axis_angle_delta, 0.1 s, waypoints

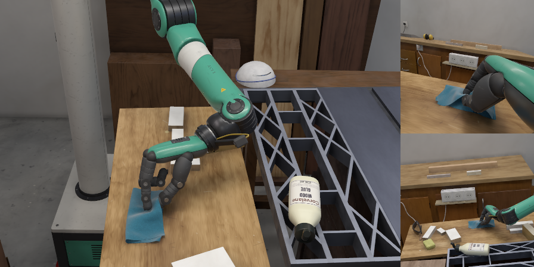R 173 -706 32, -31 -51 -80, -93 -2 37, 0, tips 21 48 153, 25 67 154, 9 56 79. Camera 256 -1467 718, 1 83 -56, 100 0 2

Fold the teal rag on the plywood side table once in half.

position: 0.1 -0.1 0.3; rotation: -0.17 -0.80 -0.58 0.3; gripper: 0.2; thumb: 0.0 -0.6 0.0; index: -0.2 0.7 0.1; middle: 0.0 -0.1 0.9
